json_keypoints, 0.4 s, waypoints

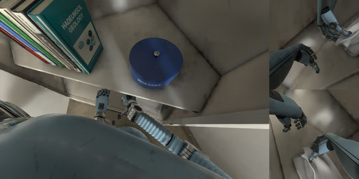R 430 154 284, 0 0 -100, 77 64 0, 39, tips 16 61 127, 25 117 127, 7 117 127, -11 117 123, -27 121 106. L 374 291 283, 33 27 -91, -88 -25 -39, 41, tips 16 -61 127, 25 -118 127, 7 -118 127, -11 -119 122, -28 -121 106. Camera 265 21 954, 34 13 -93, 37 -93 0
{"right": {"points": [429.2, 154.4, 403.6, 407.0, 135.4, 283.5, 452.1, 173.4, 283.6], "thumb": [16.4, 61.4, 127.2], "index": [25.0, 116.9, 127.5], "middle": [6.7, 116.9, 127.5], "ring": [-11.1, 117.4, 122.8], "little": [-27.3, 120.5, 106.4]}, "left": {"points": [334.1, 258.9, 391.6, 346.7, 283.5, 271.0, 400.4, 298.7, 295.0], "thumb": [16.4, -61.0, 127.2], "index": [24.7, -118.2, 127.3], "middle": [6.7, -118.3, 127.2], "ring": [-11.3, -118.5, 122.4], "little": [-27.8, -121.4, 105.9]}}

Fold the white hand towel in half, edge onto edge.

{"right": {"points": [421.4, 150.8, 418.9, 399.2, 131.9, 298.9, 444.3, 169.8, 299.0], "thumb": [16.5, 61.4, 127.2], "index": [25.0, 116.7, 127.5], "middle": [6.6, 116.7, 127.5], "ring": [-11.0, 117.2, 122.7], "little": [-27.8, 120.0, 105.7]}, "left": {"points": [334.1, 258.8, 391.6, 346.7, 283.5, 271.0, 400.4, 298.6, 295.0], "thumb": [16.4, -59.7, 127.0], "index": [24.7, -118.4, 127.4], "middle": [6.7, -118.6, 127.2], "ring": [-11.2, -118.7, 122.4], "little": [-27.8, -121.6, 105.9]}}
